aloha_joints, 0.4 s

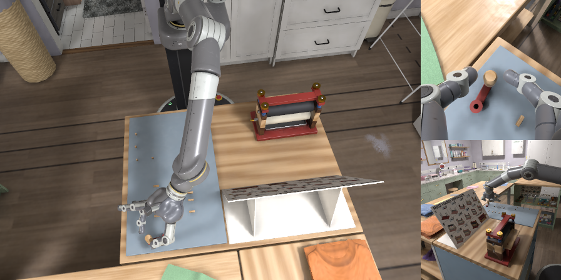R joints -12 72 -33 55 -24 39 152, 896 -199 72, 40 -58 -71, -82 -57 0, 37, tips 0 -32 176, 30 122 159, 0 29 178, -30 122 159. Torso joints 806. Base. Camera 1213 -7 1055, -54 4 -84, 13 99 -4
[-0.206, 1.248, -0.581, 0.958, -0.412, 0.686, 2.652, 0.25, 0.000, -0.032, 0.176, 0.030, 0.122, 0.159, 0.000, 0.029, 0.178, -0.030, 0.122, 0.159, 0.806, 0.000, 0.000, 0.000]

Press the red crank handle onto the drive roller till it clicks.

[-0.207, 1.274, -0.585, 0.953, -0.405, 0.668, 2.672, 0.25, 0.000, -0.032, 0.176, 0.030, 0.125, 0.156, 0.000, 0.030, 0.178, -0.030, 0.125, 0.157, 0.806, 0.000, 0.000, 0.000]
